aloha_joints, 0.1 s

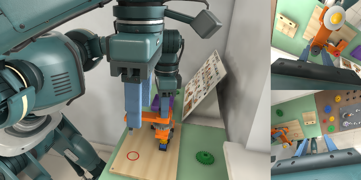R joints 128 51 -96 93 -64 112 -133, 420 -268 1095, 0 0 -100, -1 -100 0, 54. L joints 100 13 -85 90 100 -97 -87, 433 -8 943, 0 0 -100, -25 97 -1, 39. Torso joints 280. Base. Camera 483 -530 1253, -23 88 -42, 97 25 0
[1.749, 0.228, -1.487, 1.572, 1.742, -1.688, -1.523, 0.36, 2.230, 0.883, -1.669, 1.627, -1.109, 1.952, -2.319, 0.49, 0.280, 0.000, 0.000, 0.000]

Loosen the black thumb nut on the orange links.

[1.748, 0.228, -1.486, 1.572, 1.741, -1.689, -1.532, 0.36, 2.231, 0.883, -1.669, 1.627, -1.109, 1.952, -2.319, 0.49, 0.280, 0.000, 0.000, 0.000]
